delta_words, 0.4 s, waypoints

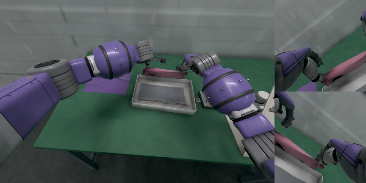R 242 429 501, 4 96 26, 14 -27 95, 0, tips 15 43 125, 25 49 125, 6 51 126, -10 43 55. L 57 418 550, 4 97 26, -14 26 -96, 30, tips 15 -24 125, 24 -69 126, 6 -69 126, -10 -40 66. Base. Head 12 50. Camera 539, 0 77 64, 100 0 0

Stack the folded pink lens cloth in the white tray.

R left 5 down 14 near 32 tipnear 4 tipleft 1t507548470i490477487m497475483r500500500 L left 3 down 16 near 32 tipnear 3 tipleft 1 open 1t500500500m500500500r500500499
